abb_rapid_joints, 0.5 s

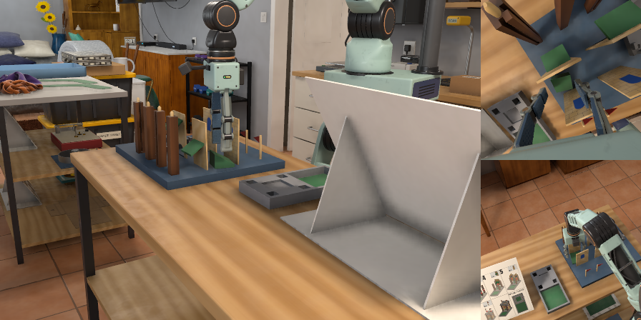R joints -3 44 -19 96 19 44 5, 545 -101 907, -1 0 -100, -50 -87 0, 68. Torso joints 405. Base. Camera 1335 655 1183, -72 -63 -29, -66 75 1
MoveAbsJ [-2.8,43.7,-19.1,95.9,18.8,44.1,4.9], vmax, fine, tool0;
g_MoveTo 67.6;
Set_torso [405.3];
Set_base [0.0,0.0,0.0];

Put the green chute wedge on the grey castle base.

MoveAbsJ [-1.6,46.7,-18.0,95.7,19.8,41.2,4.3], vmax, fine, tool0;
Set_base [-0.1,-0.2,0.0];
